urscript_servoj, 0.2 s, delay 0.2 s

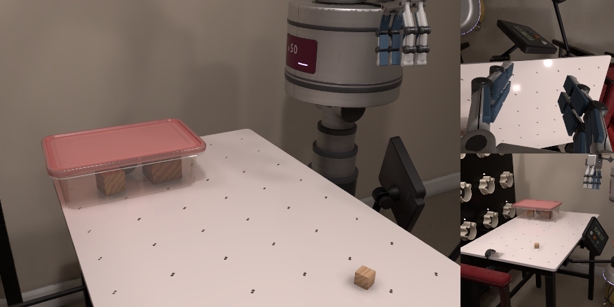R joints -66 29 122 5 18 76, 199 406 1071, 5 18 -98, 24 95 19, 76. Torso joints 215. Camera 911 1078 1261, -41 -82 -40, -90 44 0
servoj([-1.1595, 0.4990, 2.1379, 0.0929, 0.3213, 1.3190])
rq_move(94)
set_torso([0.215])

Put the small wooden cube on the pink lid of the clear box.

servoj([-1.1434, 0.5264, 2.1795, 0.1465, 0.0691, 1.5270])
rq_move(115)
